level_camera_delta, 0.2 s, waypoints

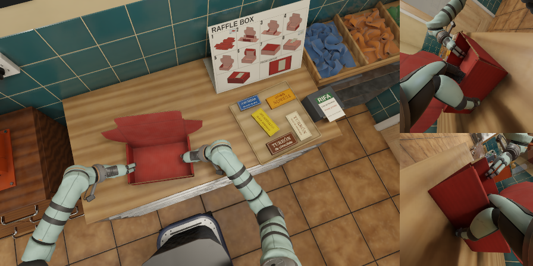R -42 995 207, -16 95 26, -98 -12 -16, 6, tips 9 22 105, 18 39 100, 4 41 103. L -278 946 150, 8 95 30, -97 14 -20, 35, tips 12 -15 105, 18 -63 105, 3 -64 106. Base. Camera 1010, 0 95 30, 100 -1 0

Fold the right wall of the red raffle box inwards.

R501517503499499502502t508494501i499492495m500500500 L500503506500500500501t500501500i500500500m500500500 B500500500
